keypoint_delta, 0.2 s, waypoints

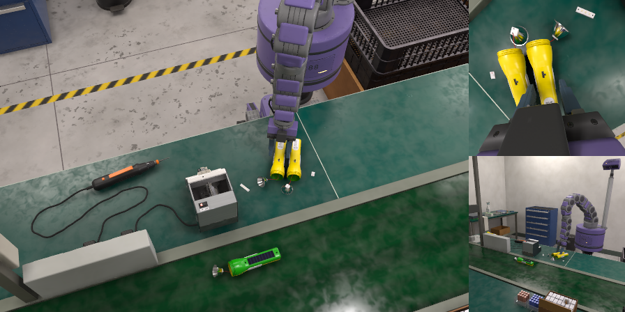R 137 1348 860, -5 95 -30, -99 0 16, 49. Base. Camera 1385, -1 85 53, 100 1 0

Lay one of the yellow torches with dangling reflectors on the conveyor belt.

R499516496500499500500499500 B500500500
